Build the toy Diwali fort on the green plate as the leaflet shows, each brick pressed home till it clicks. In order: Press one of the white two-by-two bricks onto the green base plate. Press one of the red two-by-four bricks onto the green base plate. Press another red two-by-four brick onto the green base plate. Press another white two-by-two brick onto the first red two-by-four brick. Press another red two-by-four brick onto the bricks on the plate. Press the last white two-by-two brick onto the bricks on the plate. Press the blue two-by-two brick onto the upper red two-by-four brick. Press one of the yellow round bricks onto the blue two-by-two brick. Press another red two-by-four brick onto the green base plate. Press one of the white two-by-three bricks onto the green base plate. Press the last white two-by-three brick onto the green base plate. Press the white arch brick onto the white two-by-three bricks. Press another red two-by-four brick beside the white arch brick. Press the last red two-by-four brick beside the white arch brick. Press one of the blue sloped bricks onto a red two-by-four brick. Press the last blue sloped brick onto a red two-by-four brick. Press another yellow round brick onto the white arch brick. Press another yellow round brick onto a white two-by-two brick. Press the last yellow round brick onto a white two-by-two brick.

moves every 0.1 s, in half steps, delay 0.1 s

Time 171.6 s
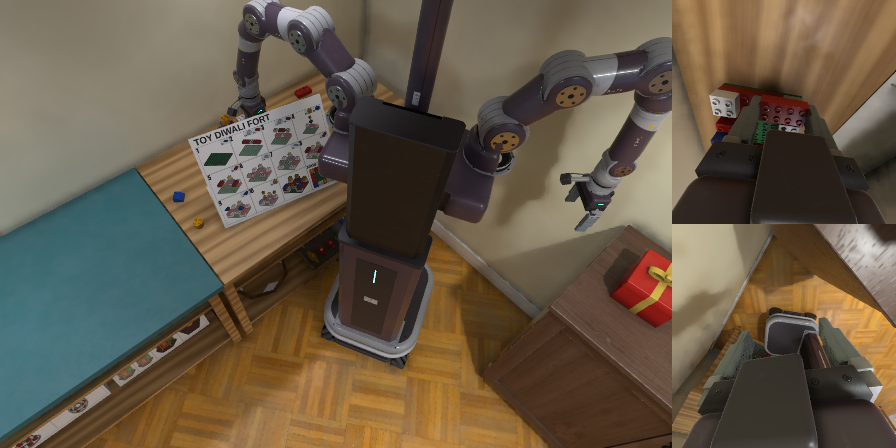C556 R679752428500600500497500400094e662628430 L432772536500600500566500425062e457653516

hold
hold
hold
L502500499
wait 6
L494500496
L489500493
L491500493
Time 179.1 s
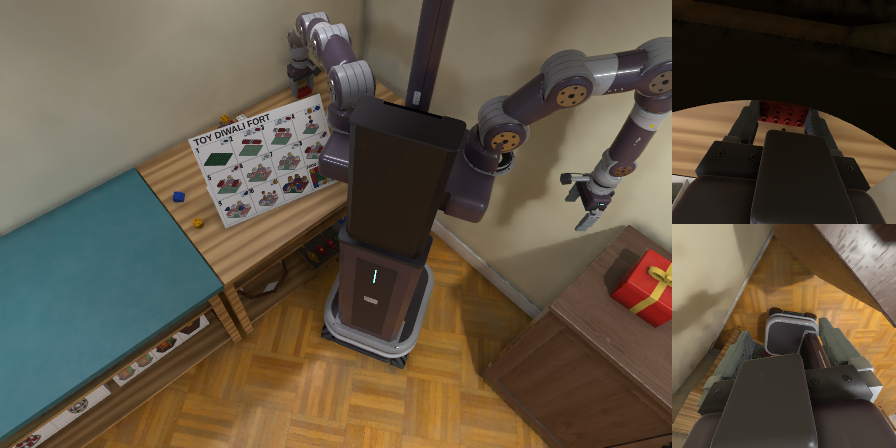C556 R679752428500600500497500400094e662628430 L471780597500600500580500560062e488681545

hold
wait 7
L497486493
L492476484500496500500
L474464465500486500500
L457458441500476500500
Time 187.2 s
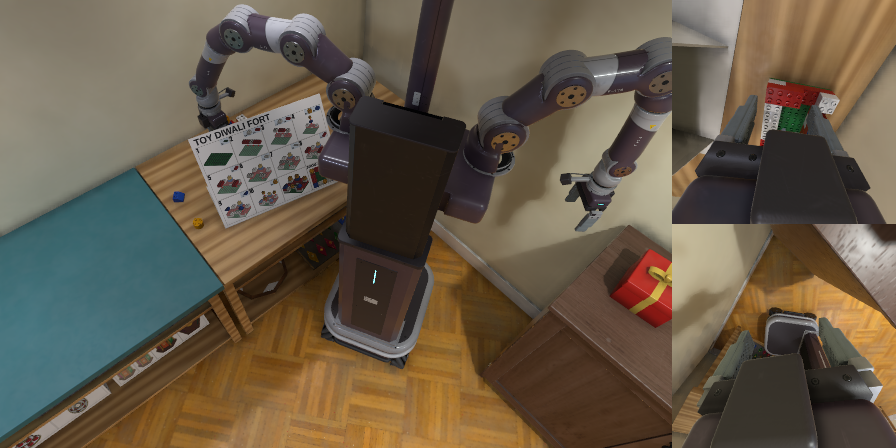C556 R679752428500600500497500400094e662627430 L405760512500600501433499574072e446649497

hold
L500500500
L500498500
hold
B494503500
B483509500
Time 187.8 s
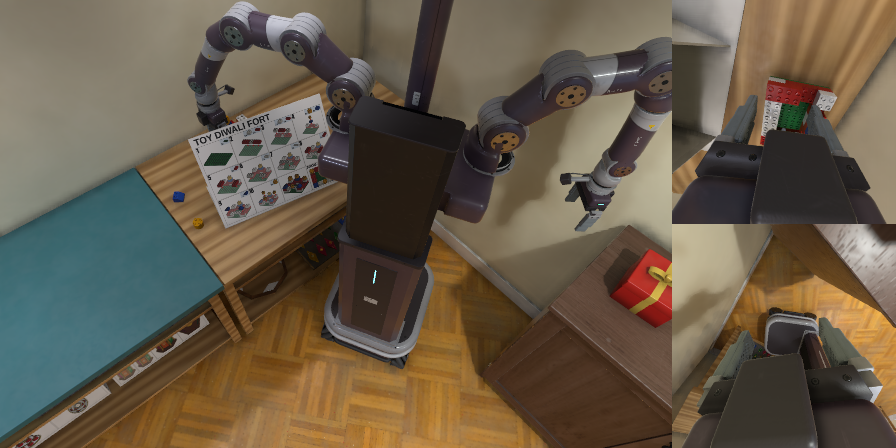C556 R679752428500600500497500400094e662627430 L405759513500600500433500574072e446648497

B472515499
B462520499
B454524499
B448527499
B444529499
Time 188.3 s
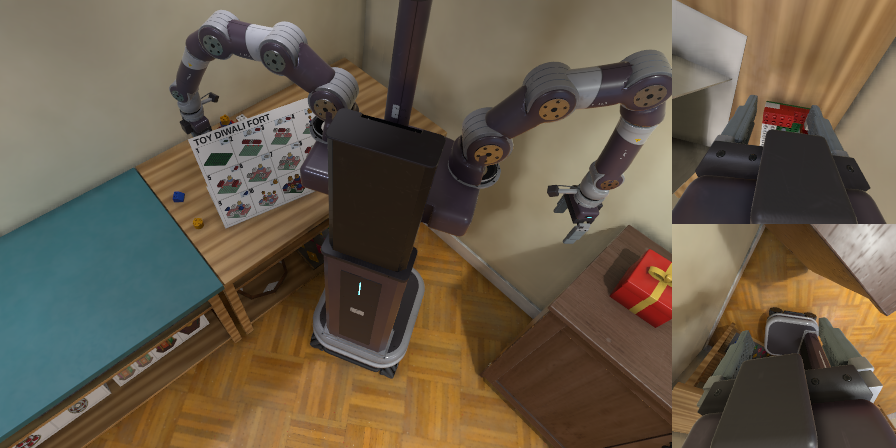C556 R665752416500600500497500400094e648627417 L392758501500600500433500574072e432648485

B445529499
B448528499
B453525499
B459521500
B469516500
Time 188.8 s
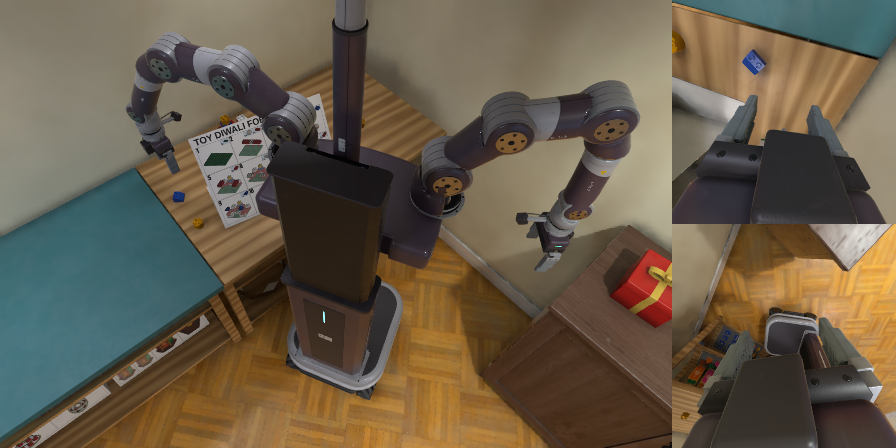C556 R640752394500600500496500400094e623628396 L367759480501600501433500575072e408648464

B480510500
hold
hold
hold
hold
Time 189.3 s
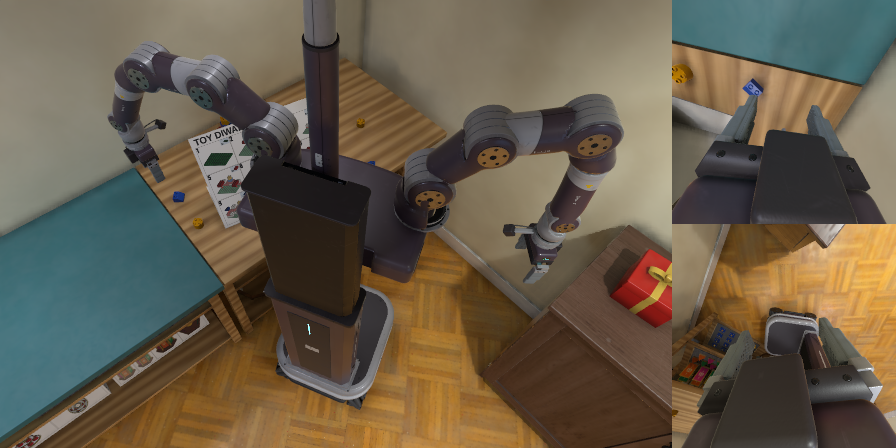C556 R632752387500600500496500400094e616628390 L359759473501600501433500575072e400647458

hold
hold
hold
hold
hold
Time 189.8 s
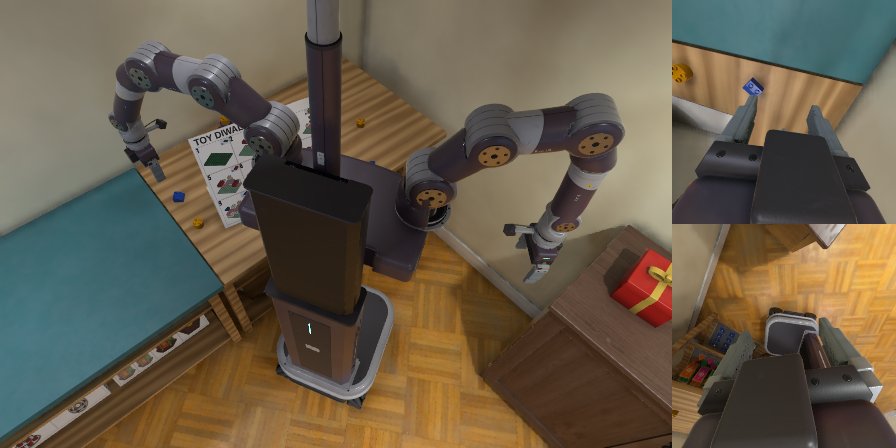C556 R632752388500600500496500400094e616627389 L359759474500600500433500575072e400648458

L512502493501512497473
L526510484502526493500
L538522477502544489500
L546532474503558486500
L546540474507564485500
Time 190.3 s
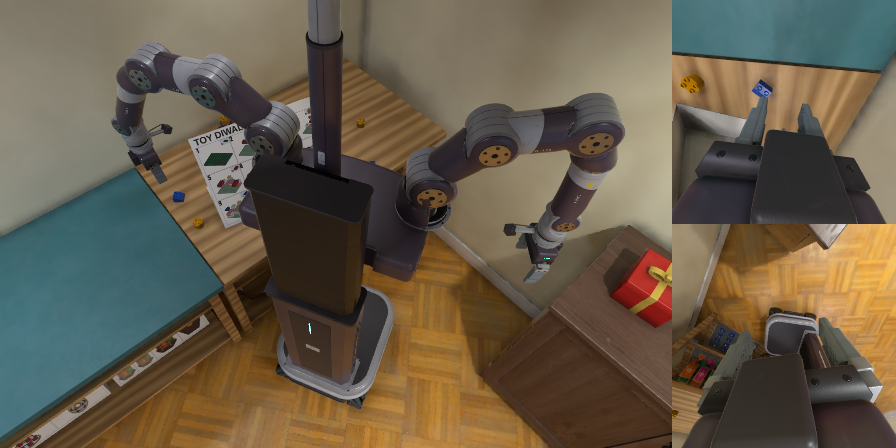C556 R632752388500600500496500400094e616628390 L364761471505600501449502586045e400648456

L538544477509562484500
L526542484506548489500
L516534492504530494500
L509518496501512497500
hold
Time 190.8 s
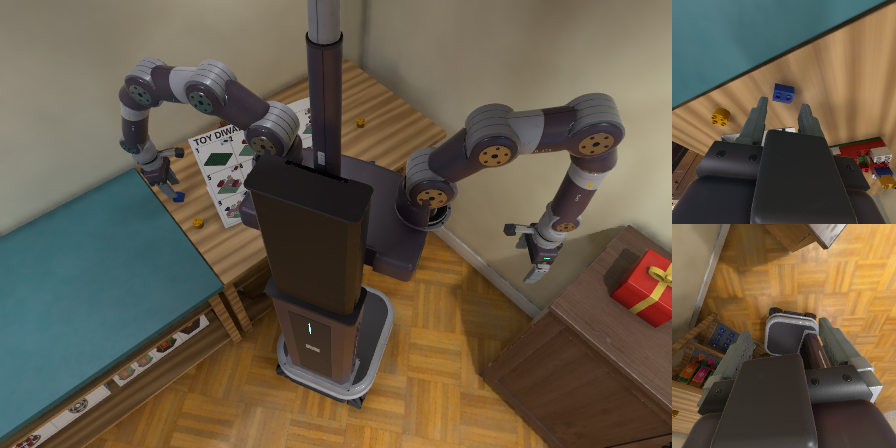C556 R632752388500600500496500400094e616628389 L372771466517599501492500600045e397656454

L500498500500500500500
hold
hold
hold
L503510501
L502522499
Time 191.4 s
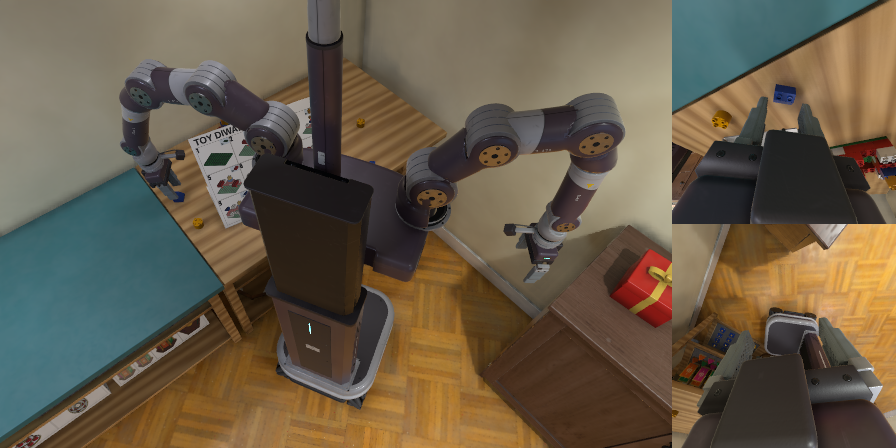C556 R632752388500600500496500400094e616628389 L373773465518598501495500600045e397657454

L502528499
L503528501
L503520501
L502510499
hold
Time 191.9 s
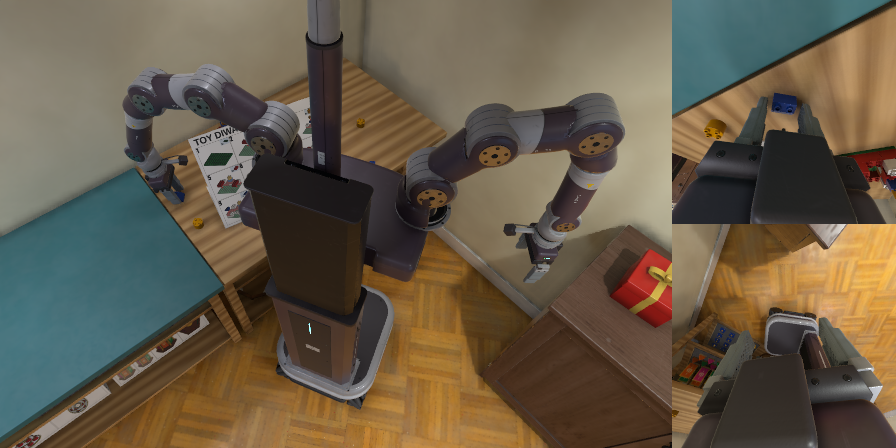C556 R632752388500600500496500400094e616628389 L373779465518598501495500600045e396663454

hold
L500498500500500500460
L500498500500500500460
L501498502500500500460
L501498502500500500490
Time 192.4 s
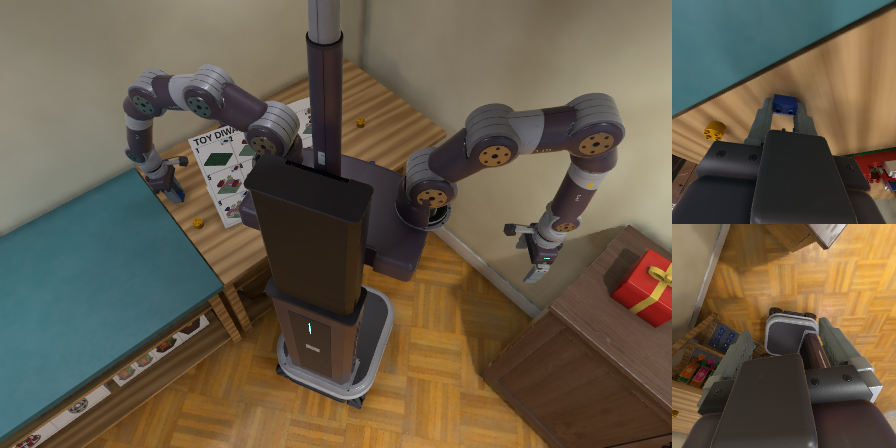C556 R632752388500600500496500400094e616628389 L373780465518598501495500600031e396663454

L500500500500500500490
L502500499500500500490
hold
hold
L500498500
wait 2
L500490506
L499478515
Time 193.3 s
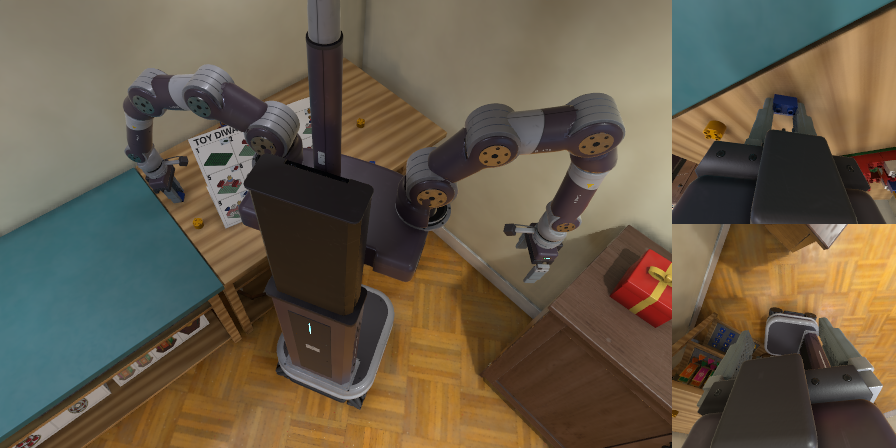C556 R632752388500600500496500400094e616628389 L373780465518598501495500600030e396663454

L504468539499494503500
L513462563497488503500
L525462582497482503500
L538466593500478504500
L549468599501476504500
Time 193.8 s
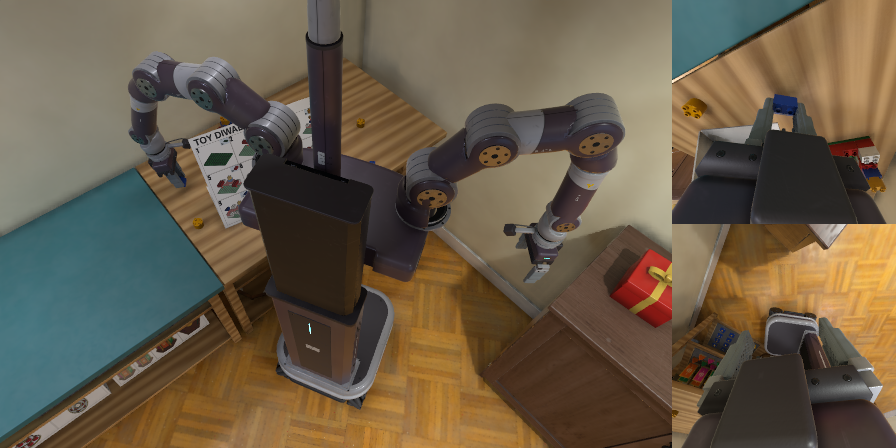C556 R632752388500600500496500400094e616628390 L376772478515599500487502599030e401656462

L559472598501474502500
L563476594503474501500
L566480588503474501500
L570484582504474499500
L577486578504476499500
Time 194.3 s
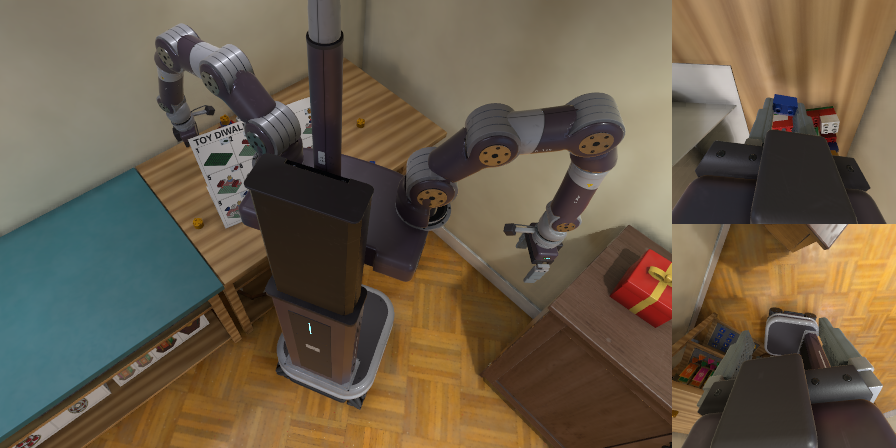C556 R632752388500600500496500400094e616627390 L392765503511599504464500593030e413649478

L583488577504476499500
L587490576505474496500
L589494571505474496500
L591500564504476494500
L588508550504480494500
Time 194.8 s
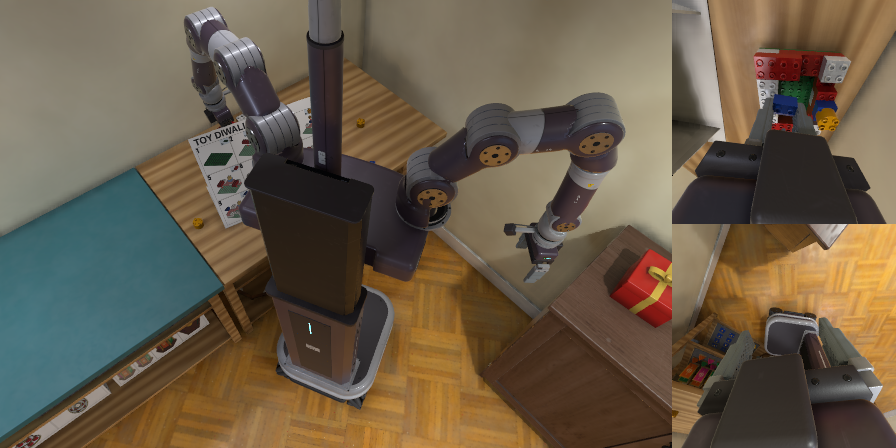C556 R632752388500600500496500400094e616627390 L412762522511599509445499583030e428646489

L577514535502484495500
L554516518
L532514505501496497500
L513508499
L503502497
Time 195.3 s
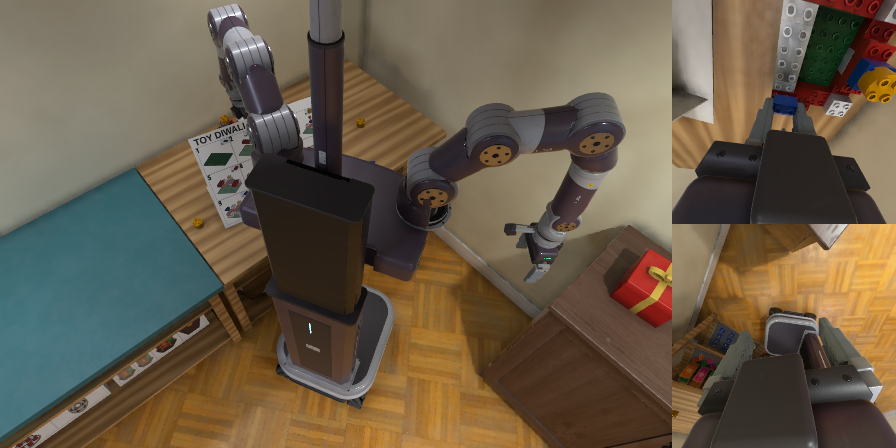C556 R633752388500600500496500400094e616628390 L432766532512599512434500575030e438648496

hold
hold
hold
hold
hold
L497500499
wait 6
L502500499
L504502499500502500500
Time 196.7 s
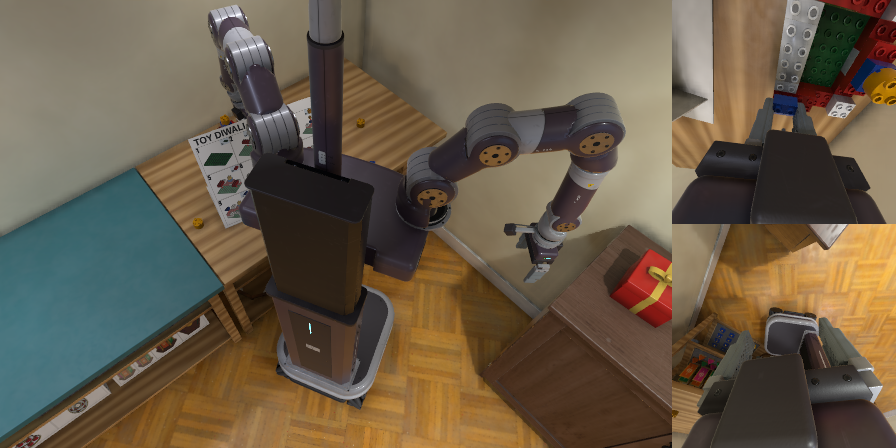C556 R633752388500600500496500400094e616628389 L432766532513598512433500575030e438648496

L503504497
L501506497
L500510500
L500512500
L498516501
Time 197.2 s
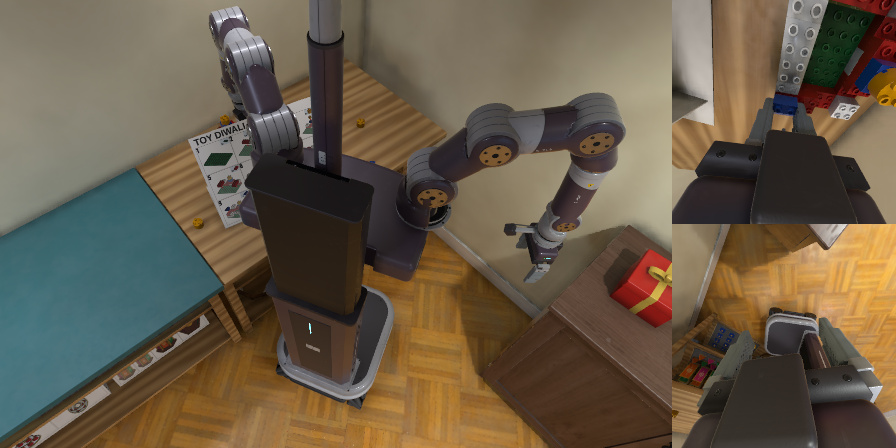C556 R633752388500600500496500400094e616627390 L433768532513598512434500575030e438649496

L498520501
hold
hold
hold
L498524501
L498528501
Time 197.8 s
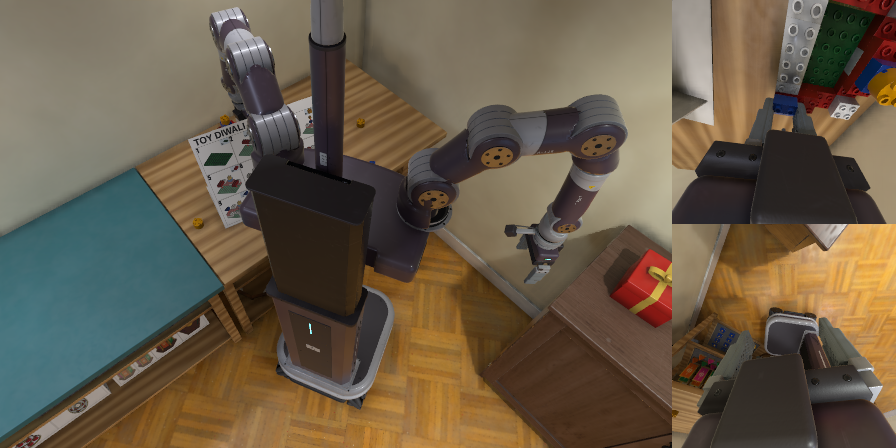C556 R633753387500600500496500400094e616628389 L433768532513598512434499575030e438650496

L498532501
L499528503
hold
hold
hold
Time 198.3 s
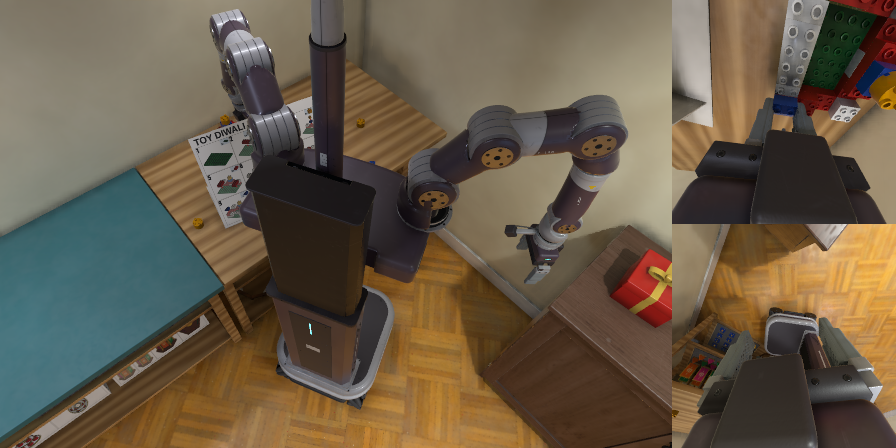C556 R633753387500600500496500400094e616627390 L433769532513598512434499575030e438651497

L500512500
L500502500
L500498500
L500498500500500500514
L500498500500500500510
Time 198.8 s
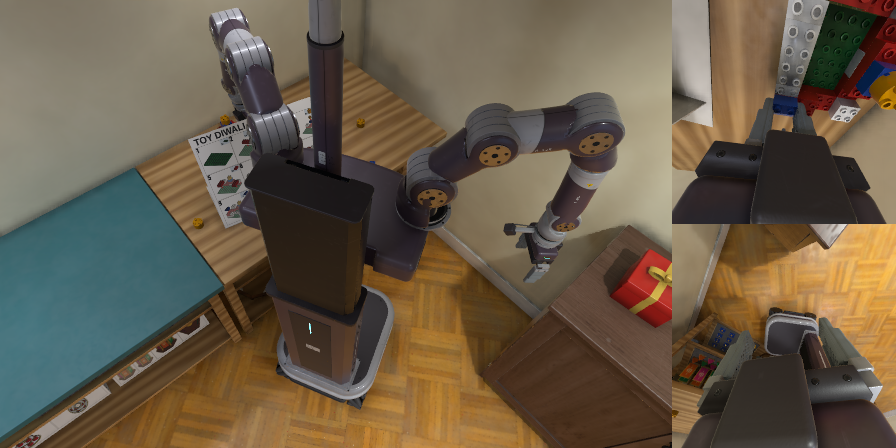C556 R632752388500600500496500400094e615628390 L433769532513598512434500575030e438650496

hold
hold
hold
hold
L500486500
L506470504
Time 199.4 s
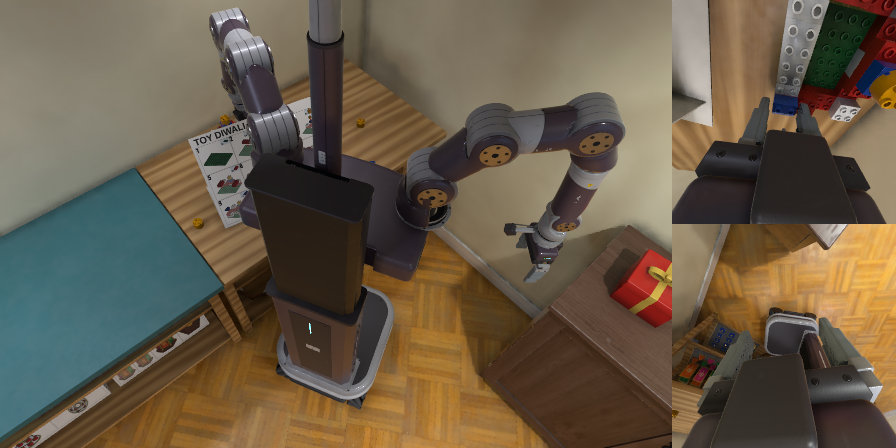C556 R633752388500600500496500400094e616627390 L433769532513598512434500575040e438650496

L529460521497502499500
L554458541497508499505
L577466556496514501500
L593476563496518501500
L600486560496520501500
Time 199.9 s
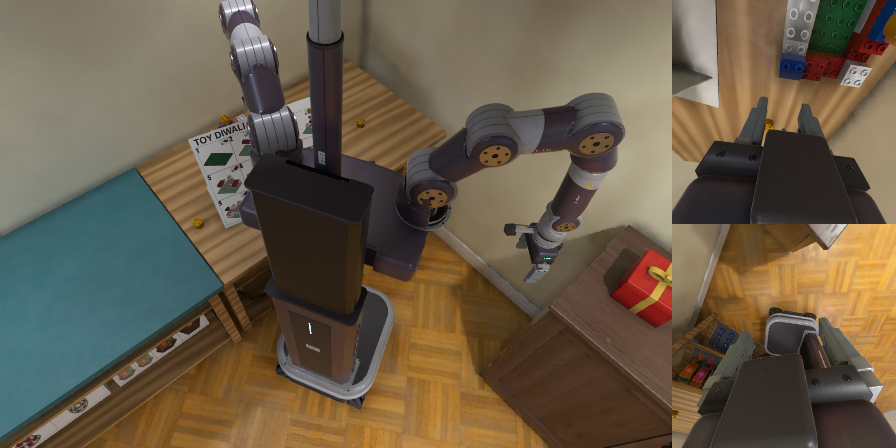C556 R632752388500600500496500400094e616627389 L441760538513599510437501578045e447644499

L602492555499522503500
L608496549499522503500
L612500541499522503500
L613506527499522503500
L615512514499522503500
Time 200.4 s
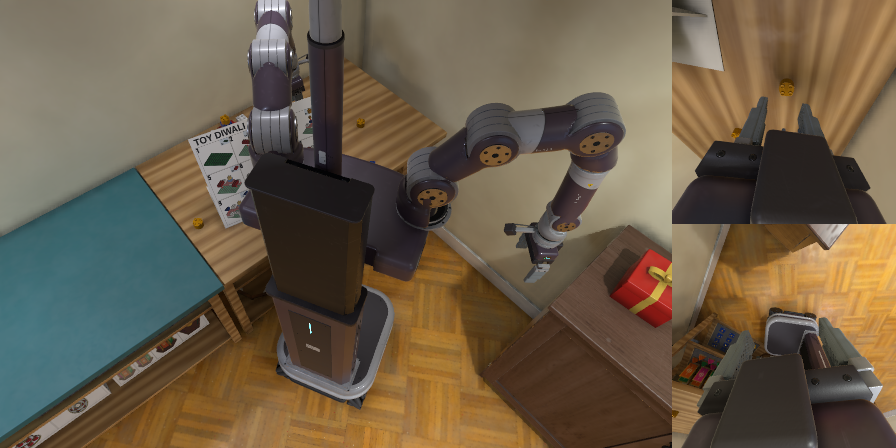C556 R633752388500600500496500400094e616627390 L470758553511599504453502588045e467649506

L614514495499522503500
L612516474501522502500
L607516455501524502500
L598516437499524503500
L588518422500522504500
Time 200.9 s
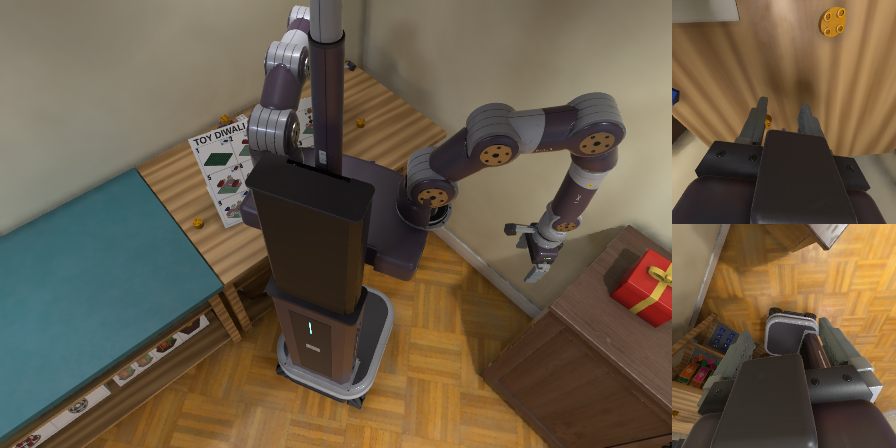C556 R633752388500600500496500400094e615627389 L503762551507600501475501597045e487653505

L578518412501522504500
L567518402501522502500
L557516397499522503500
L549518393499522503500
L544522391499522503500
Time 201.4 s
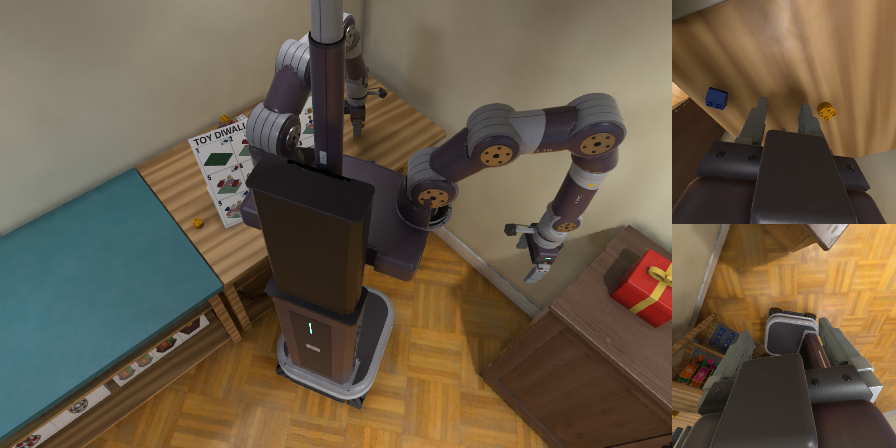C556 R633753388500600500496500400094e616627389 L524766526503600500495500600045e504650495

L537522396499518503500
L531520407499512503500
L520516435500508500500
L509514462
L502508482
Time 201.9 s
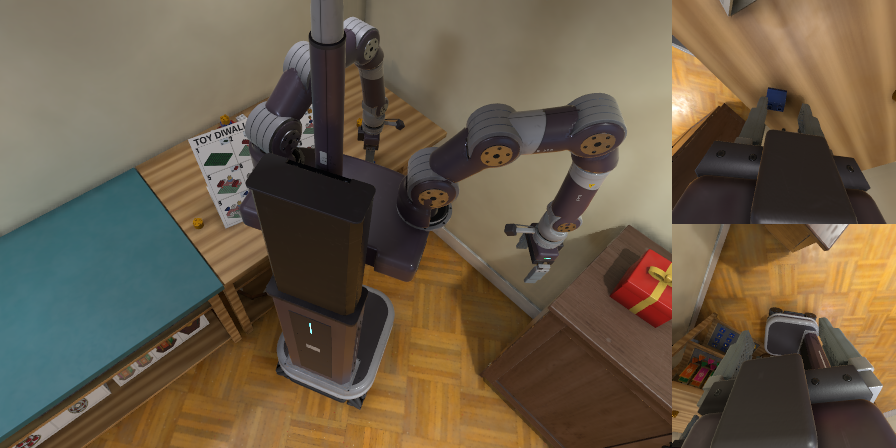C556 R633753388500600500496500400094e615627390 L534772501500600501510499599045e516649483

L497502493498500501500
hold
hold
hold
L497510499
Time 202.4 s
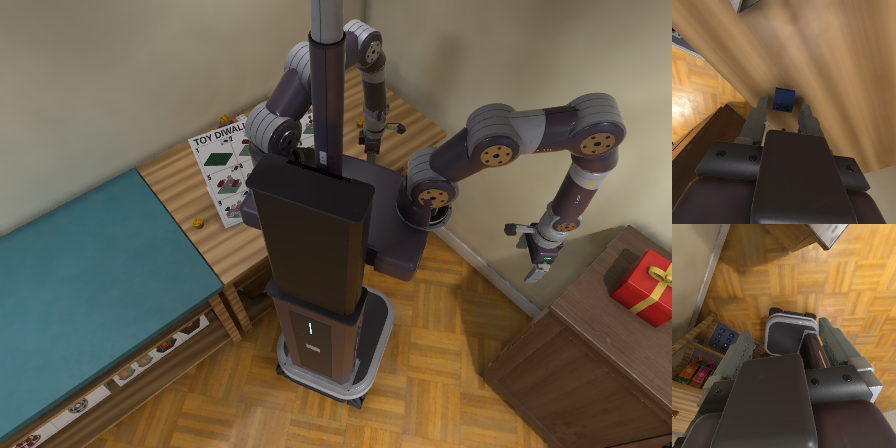C556 R633753388500600500496500400094e615627390 L534773499500600500510500599045e517650482

L497522499
L499526498
L499524498
L497518499
L498510501
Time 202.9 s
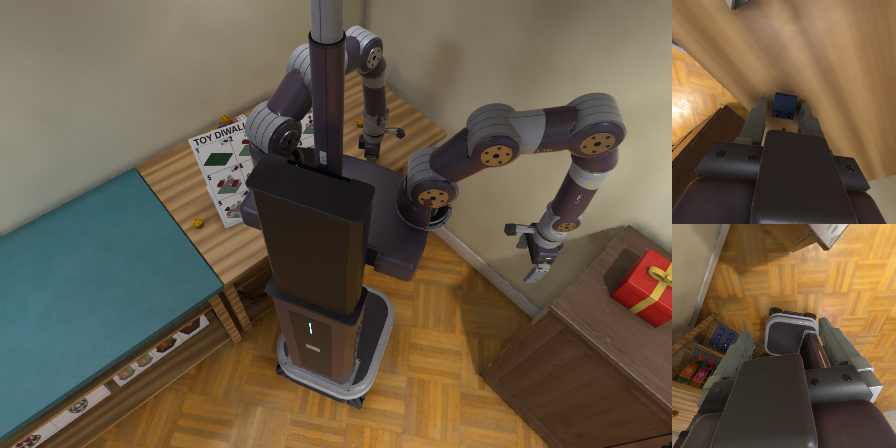C556 R633753388500600500496500400094e615627390 L534779499500600500510500599045e518655483

hold
hold
L499498498500500500460
L497498499500500500460
L497498499500500500466
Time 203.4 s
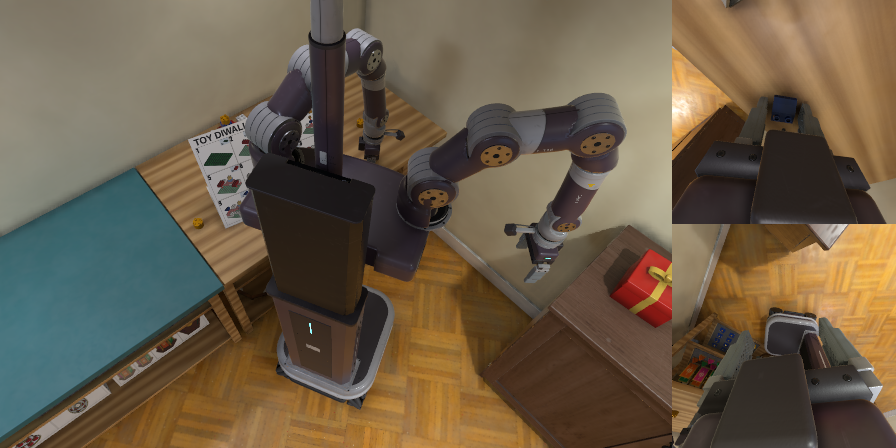C556 R633753388500600500496500400094e615627390 L534780499500600500510500599034e519656484

hold
hold
hold
L497490510
L493480526
L484472553499496498500
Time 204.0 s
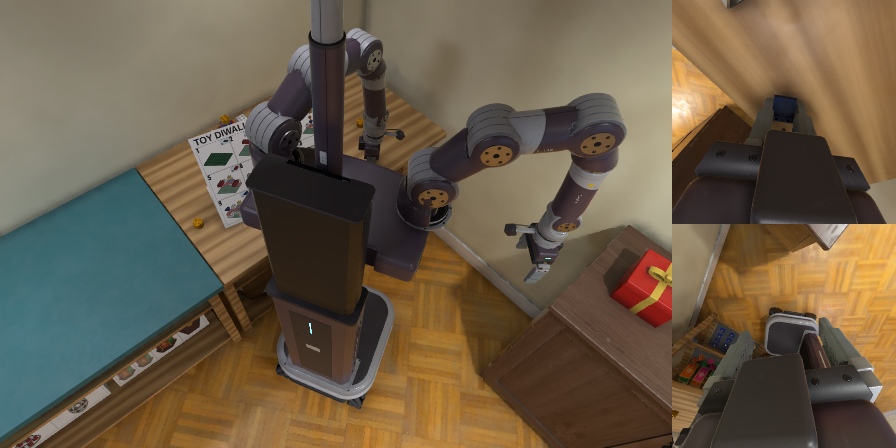C556 R633753388500600500496500400094e615627390 L534779500500600500510500599030e518656484

L474468576502492499500
L458466591500486500500
L443464597500482500500
L429466594501482502500
L418468589503480501500
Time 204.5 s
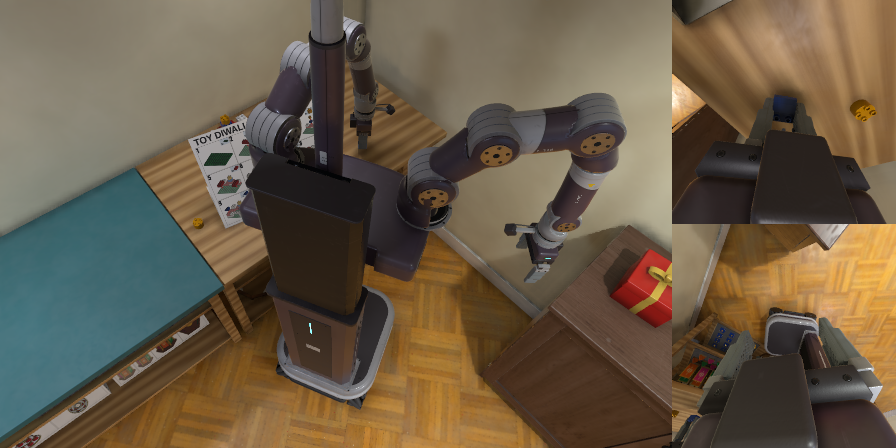C556 R633753388500600500496500400094e615627390 L528772518501600499502501600030e507652493

L408470580503480501500
L402474567501480502500
L396478553501480502500
L388482538501480502500
L380484522501480502500
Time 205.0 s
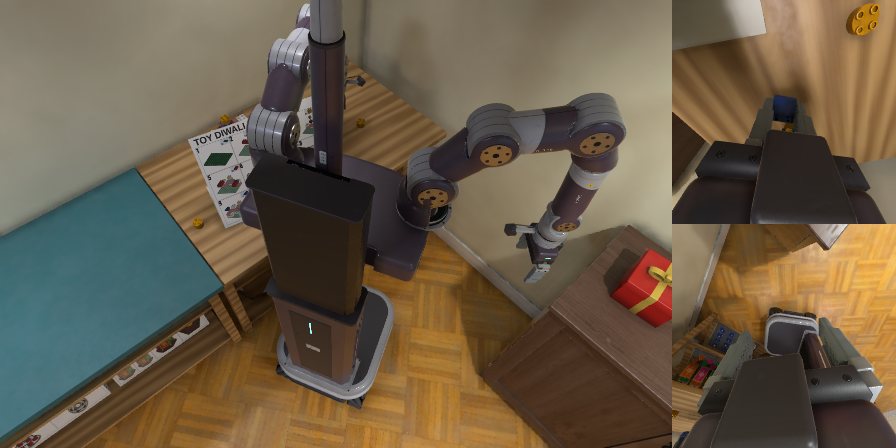C556 R633753388500600500496500400094e616627389 L502764541501600500482500598030e489650502

L374484507500480500500
L373486493500480500500
L375488481499480503500
L377492470499478503500
L381494462499480503500
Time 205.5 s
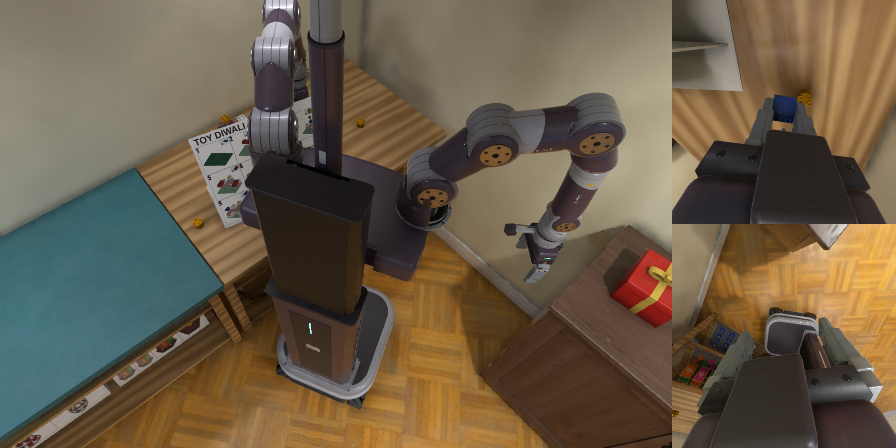C556 R633752388500600500496500400094e616628389 L472760544501600500466500594030e468645503

L383498452499480503500
L387500445501480502500
L393502438500480500500
L395504433498480501500
L398510428499480503500
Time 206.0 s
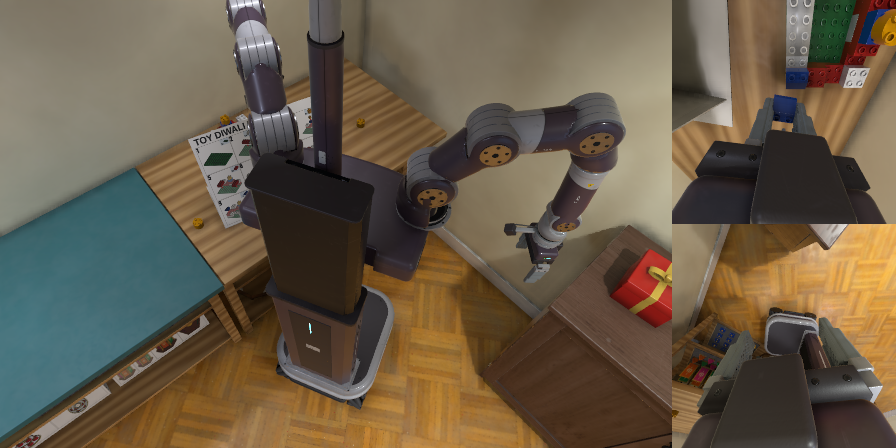C556 R633752388500600500496500400094e616628389 L438759531501600501447500585030e447641498

L401518424499482503500
L410520427499484503500
L421522434498488501500
L449524455498494501500
L473522474
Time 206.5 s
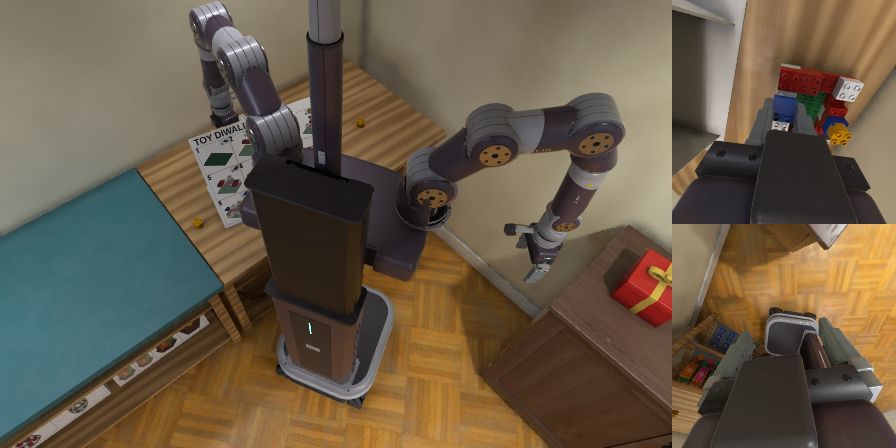C556 R632752388500600500496500400094e616628389 L413764513501600501435500576030e428643489

L489512489
L499504496
hold
hold
hold
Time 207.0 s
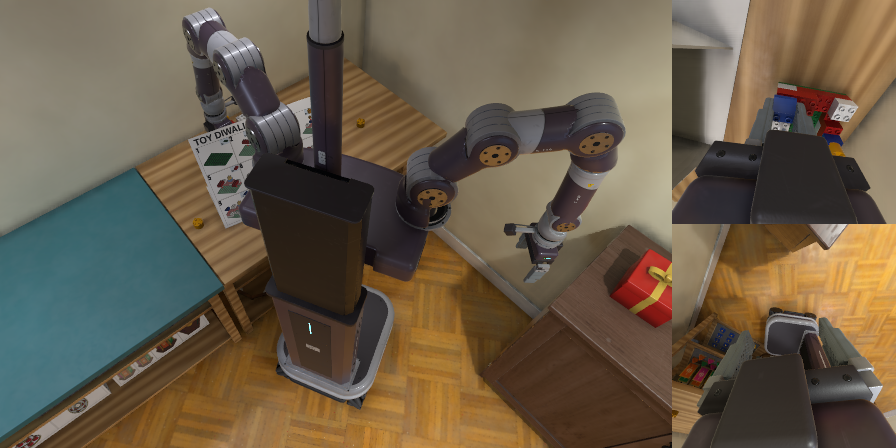C556 R632752388500600500497500400094e616628389 L409767510500600500434500575030e425646488

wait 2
L498500501
L495502504
L497504503
L498506501
L499508498
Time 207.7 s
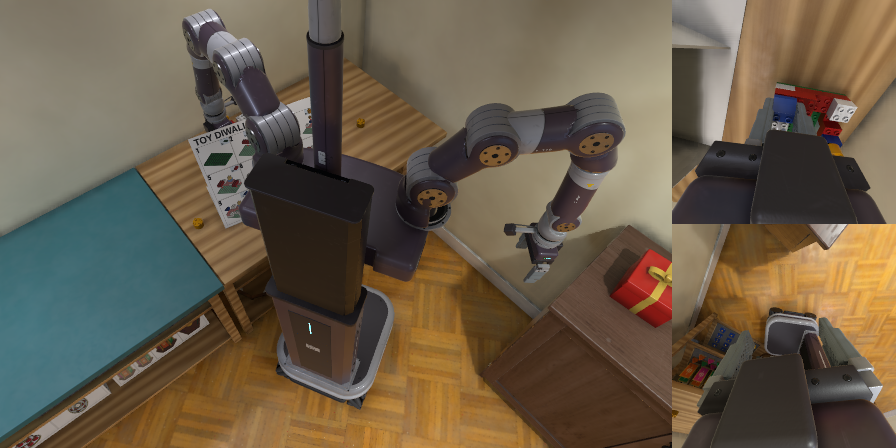C556 R632752388500600500496500400094e616628389 L409768511501600500434501575030e425647488

L499510498
L499516498
L499520498
hold
hold
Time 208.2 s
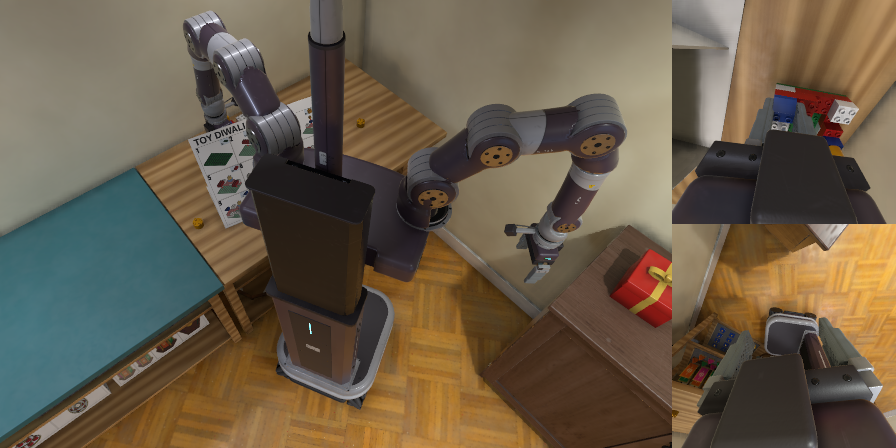C556 R633753388500600500496500400094e616628389 L409769511500600500434500575030e425648488

hold
L499508498
L499504498500500500514
L499502498500500500511
hold
hold
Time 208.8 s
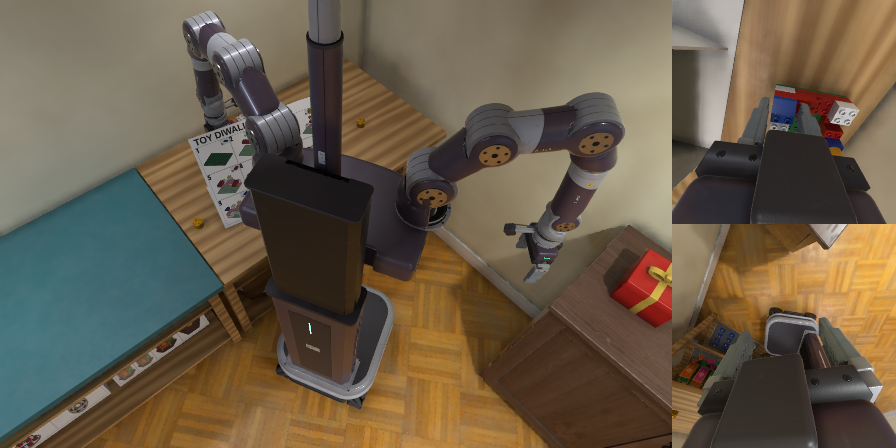C556 R632752388500600500496500400094e616628390 L408769511500600500434500575041e425648488

hold
hold
hold
L500486500
L500472500
L500456500
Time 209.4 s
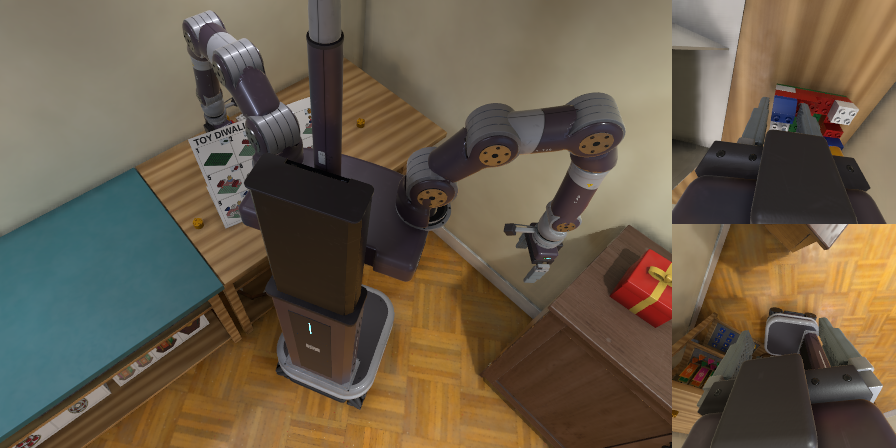C556 R632752388500600500496500400094e616627389 L408768511500600500434500575041e425647488

L501448504
L516454520
L534468538500502500504
L561480554500504500500
L583490560499508498500
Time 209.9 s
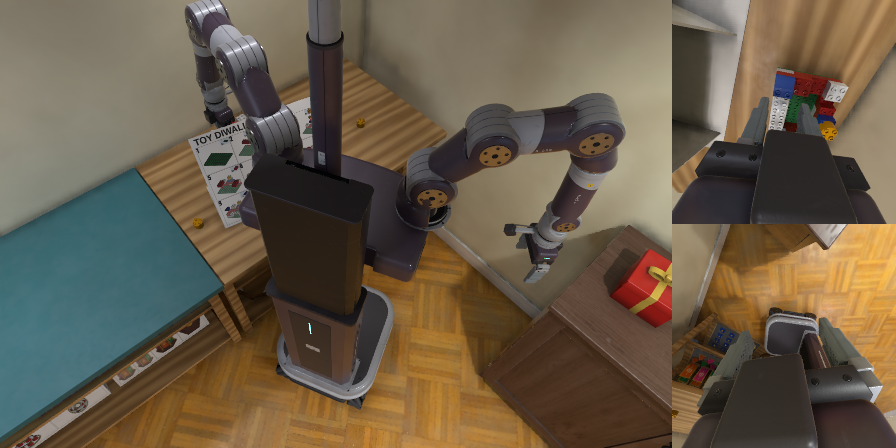C556 R632752388500600500496500400094e616627389 L411758514500600500434500575042e430638488

L596496562499510498500
L601500564500510500500
L601500558502510499500
L601502551501512497500
L601504547501512497500
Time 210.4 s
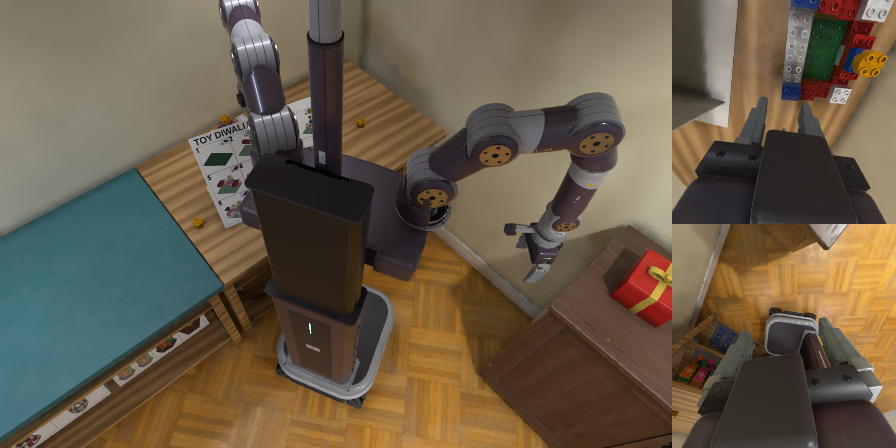C556 R633752388500600500496500400094e616627390 L438756531499600500441500581045e448639497

L604506544501510497500
L606508543502510499500
L607510540502510499500
L609512538501512497500
L607514534501512497500
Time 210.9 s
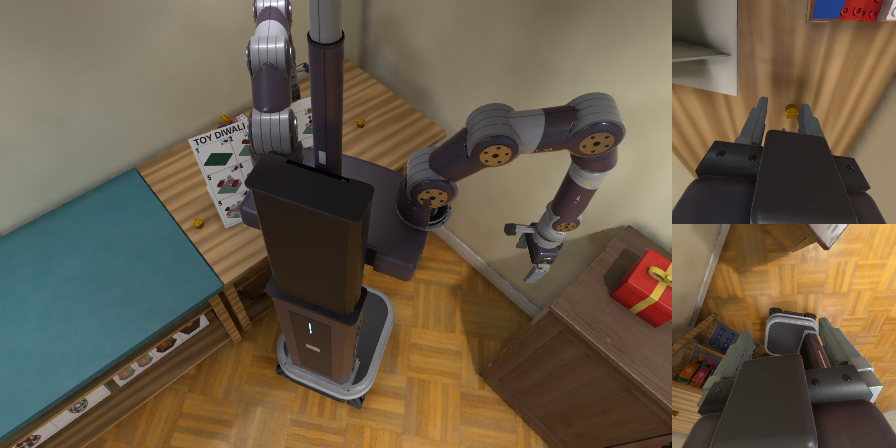C556 R633752388500600500496500400094e616627390 L466758543499600500449500586045e467644503

L608516531501510497500
L611516528501510497500
L613518526502510499500
L609522523502510499500
L611526516501512497500
